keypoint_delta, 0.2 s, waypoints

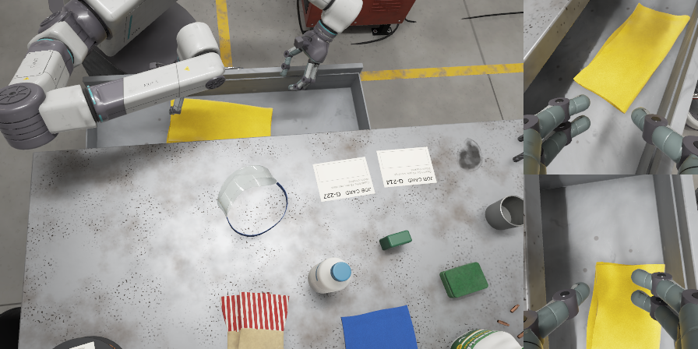R -165 970 534, -35 94 -8, -6 6 100, 41, tips 0 -30 145, 12 28 147, -12 28 146. L 153 979 621, -47 79 -40, -48 15 86, 40, tips 0 29 146, 12 -28 146, -12 -28 147. Camera 1154, 7 94 32, 100 -8 0

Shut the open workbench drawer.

R501478500499500495499501504t500500500i500500500m500500500 L493501552513505480547511494t500501500i500500500m500499500
